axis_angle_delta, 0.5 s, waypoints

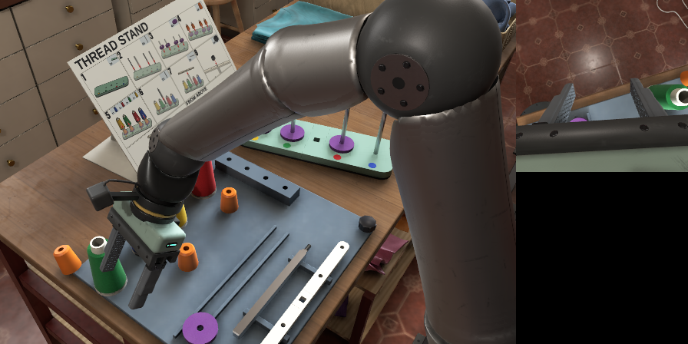R 496 113 160, 12 52 -84, 98 -22 0, 72. Base. Camera 103 335 762, 42 -60 -68, -81 -59 1

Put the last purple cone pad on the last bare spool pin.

position: -8.0 -6.1 -9.2; rotation: -0.11 0.13 0.99 2.4
base: 0.0 0.0 0.0
